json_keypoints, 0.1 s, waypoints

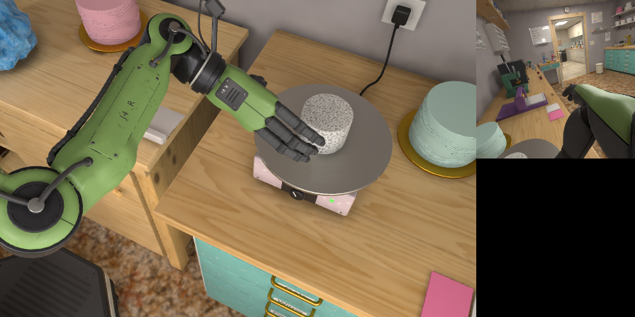R 448 -641 302, 55 -47 -69, -56 -82 11, 96, tips 15 -36 106, 21 130 107, 4 130 108, -12 130 105. Camera 22 -761 827, 49 25 -84, 45 -89 0
{"arm": {"points": [382.4, -584.8, 385.3, 480.9, -593.7, 295.8, 415.5, -688.7, 308.6], "thumb": [14.9, -36.0, 106.4], "index": [21.3, 129.9, 107.0], "middle": [3.9, 130.1, 108.3], "ring": [-12.2, 130.4, 104.7]}}

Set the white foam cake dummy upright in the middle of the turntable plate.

{"arm": {"points": [366.8, -567.5, 396.0, 463.6, -587.4, 306.6, 387.9, -674.4, 319.3], "thumb": [15.6, -36.6, 105.8], "index": [21.3, 130.0, 106.9], "middle": [3.9, 130.2, 108.2], "ring": [-12.2, 130.5, 104.6]}}
